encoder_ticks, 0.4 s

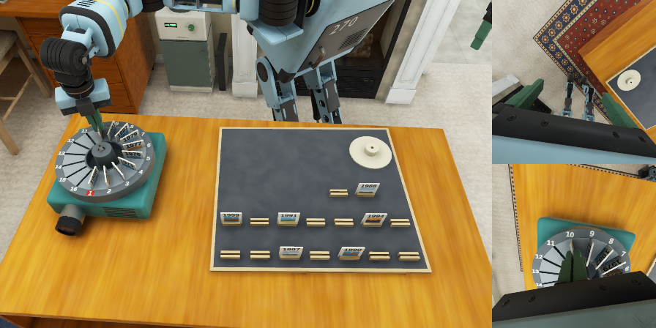R joints 111 137 -89 86 -88 90 -36, -3 -757 136, -1 1 -100, 27 96 1, 2. L joints 124 37 -75 113 108 -106 80, 407 145 284, 0 0 -100, 0 -100 0, 110. Torso joints 439. Base. Camera 736 -804 818, -50 34 -80, 56 83 0
3307,3610,1038,3025,1043,3076,1639,2,3462,2468,1198,3339,3274,840,2963,110,439,0,0,2048

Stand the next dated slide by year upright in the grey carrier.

3313,3609,1022,3025,1040,3063,1640,0,3462,2468,1198,3339,3274,840,2963,110,439,0,0,2048
